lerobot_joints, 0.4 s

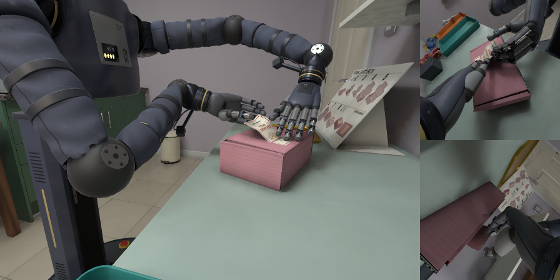R joints 35 7 -76 114 -35 -90 -31, 487 33 909, 85 -51 -13, 47 84 -27, 35, tips 4 8 123, 19 47 122, 4 67 125, -13 65 121, -28 68 109. L joints 99 18 -124 59 -30 69 97, 577 96 877, -10 12 -99, 27 96 9, 31, tips 55 -104 74, 27 -143 96, 4 -155 100, -18 -144 98, -40 -123 85. Torso joints 646. Base. Camera 496 -507 1011, -22 94 -27, 97 24 1
{"right_j1.pos": 34.5, "right_j2.pos": 7.3, "right_j3.pos": -76.2, "right_j4.pos": 114.3, "right_j5.pos": -35.1, "right_j6.pos": -89.6, "right_j7.pos": -30.5, "right_grip.pos": 36, "right_thumb_x.pos": 3.8, "right_thumb_y.pos": 7.6, "right_thumb_z.pos": 122.8, "right_index_x.pos": 19.2, "right_index_y.pos": 47.2, "right_index_z.pos": 122.1, "right_middle_x.pos": 3.8, "right_middle_y.pos": 67.4, "right_middle_z.pos": 125.0, "right_ring_x.pos": -13.0, "right_ring_y.pos": 65.1, "right_ring_z.pos": 121.5, "right_little_x.pos": -27.8, "right_little_y.pos": 67.6, "right_little_z.pos": 109.5, "left_j1.pos": 98.6, "left_j2.pos": 18.1, "left_j3.pos": -124.2, "left_j4.pos": 58.7, "left_j5.pos": -30.2, "left_j6.pos": 68.7, "left_j7.pos": 97.2, "left_grip.pos": 32, "left_thumb_x.pos": 55.4, "left_thumb_y.pos": -103.7, "left_thumb_z.pos": 74.2, "left_index_x.pos": 26.6, "left_index_y.pos": -143.5, "left_index_z.pos": 96.5, "left_middle_x.pos": 4.4, "left_middle_y.pos": -155.0, "left_middle_z.pos": 100.2, "left_ring_x.pos": -17.9, "left_ring_y.pos": -144.3, "left_ring_z.pos": 97.8, "left_little_x.pos": -40.1, "left_little_y.pos": -122.9, "left_little_z.pos": 85.2, "t1.pos": 646.3, "forward.pos": 0.0, "left.pos": 0.0, "turn_left.pos": 0.0}

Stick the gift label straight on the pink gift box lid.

{"right_j1.pos": 34.5, "right_j2.pos": 7.2, "right_j3.pos": -76.2, "right_j4.pos": 114.3, "right_j5.pos": -35.1, "right_j6.pos": -89.7, "right_j7.pos": -30.6, "right_grip.pos": 37, "right_thumb_x.pos": 4.0, "right_thumb_y.pos": 6.9, "right_thumb_z.pos": 122.7, "right_index_x.pos": 21.6, "right_index_y.pos": 49.8, "right_index_z.pos": 120.8, "right_middle_x.pos": 3.7, "right_middle_y.pos": 67.2, "right_middle_z.pos": 124.9, "right_ring_x.pos": -12.9, "right_ring_y.pos": 65.0, "right_ring_z.pos": 121.4, "right_little_x.pos": -27.6, "right_little_y.pos": 67.8, "right_little_z.pos": 109.4, "left_j1.pos": 98.7, "left_j2.pos": 17.3, "left_j3.pos": -125.1, "left_j4.pos": 58.5, "left_j5.pos": -31.1, "left_j6.pos": 68.7, "left_j7.pos": 97.9, "left_grip.pos": 16, "left_thumb_x.pos": 55.4, "left_thumb_y.pos": -104.7, "left_thumb_z.pos": 74.2, "left_index_x.pos": 26.4, "left_index_y.pos": -143.1, "left_index_z.pos": 96.7, "left_middle_x.pos": 3.4, "left_middle_y.pos": -147.0, "left_middle_z.pos": 108.2, "left_ring_x.pos": -18.4, "left_ring_y.pos": -144.7, "left_ring_z.pos": 97.7, "left_little_x.pos": -40.0, "left_little_y.pos": -123.0, "left_little_z.pos": 84.7, "t1.pos": 646.1, "forward.pos": 0.2, "left.pos": 0.0, "turn_left.pos": 0.0}
